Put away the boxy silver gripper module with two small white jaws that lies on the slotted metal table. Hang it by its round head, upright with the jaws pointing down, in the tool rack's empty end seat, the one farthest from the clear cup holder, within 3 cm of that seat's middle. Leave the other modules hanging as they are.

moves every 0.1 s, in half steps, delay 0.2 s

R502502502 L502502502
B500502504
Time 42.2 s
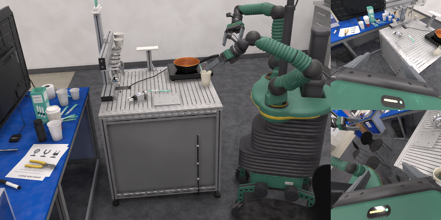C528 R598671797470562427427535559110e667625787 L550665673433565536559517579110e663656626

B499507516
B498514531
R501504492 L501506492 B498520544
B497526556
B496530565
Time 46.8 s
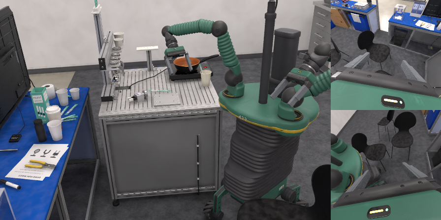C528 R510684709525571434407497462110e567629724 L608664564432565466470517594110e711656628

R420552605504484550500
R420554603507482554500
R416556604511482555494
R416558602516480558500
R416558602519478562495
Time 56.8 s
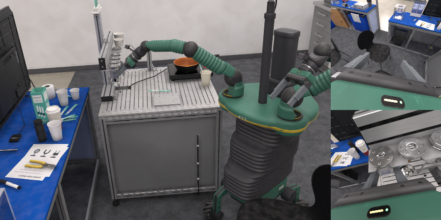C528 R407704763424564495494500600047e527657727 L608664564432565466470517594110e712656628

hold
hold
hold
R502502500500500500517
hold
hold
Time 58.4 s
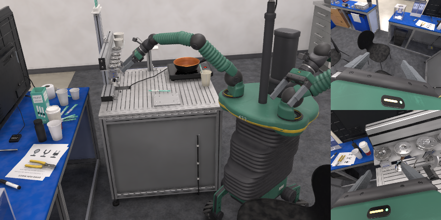C528 R421692764423563496495500600107e537645724 L608664564432565466470517594110e711656628

R518488501
hold
R500506502
hold
hold
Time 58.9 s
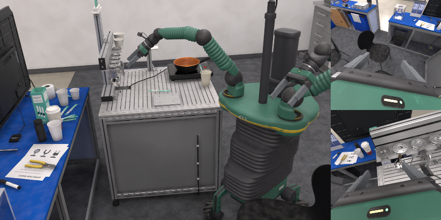C528 R428686764423564496494500600109e545639723 L608664564432565466470517594110e711655628

hold
hold
hold
hold
hold
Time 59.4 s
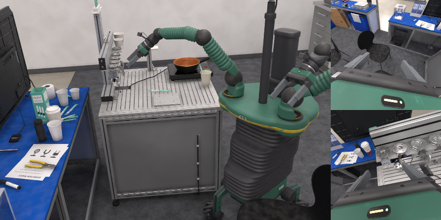C528 R428686764423564496494500600109e545639723 L608664564432565466470517594110e711655628

hold
hold
hold
hold
hold
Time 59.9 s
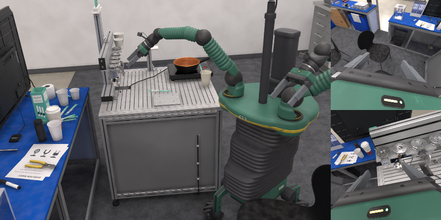C528 R428686764423564496494500600109e545639723 L608664564432565466470517594110e711655628

done
